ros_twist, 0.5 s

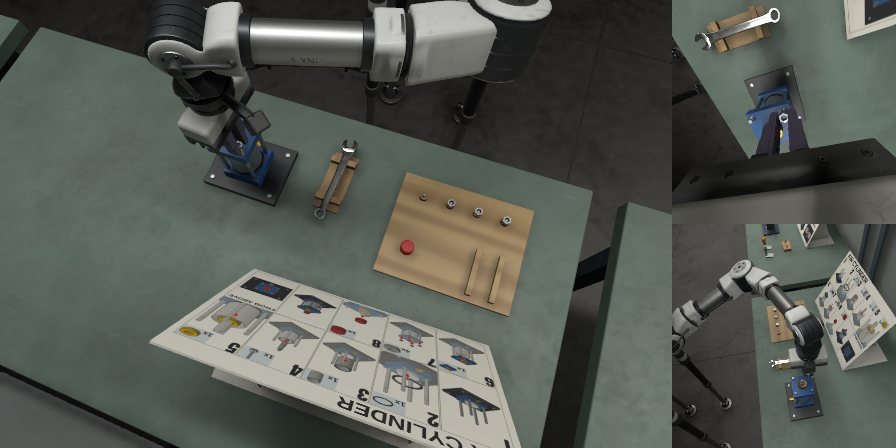R 715 -198 161, 0 0 -100, 100 -7 0, 12. Base. Camera 970 97 747, -29 -16 -94, -35 94 -5

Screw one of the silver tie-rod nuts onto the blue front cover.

twist: {linear: {x: 0.002, y: 0.000, z: -0.015}, angular: {x: 0.00, y: 0.00, z: 0.00}}
gripper: {position: 0.000}
cmd_vel: {linear: {x: 0.000, y: 0.000}, angular: {z: 0.000}}
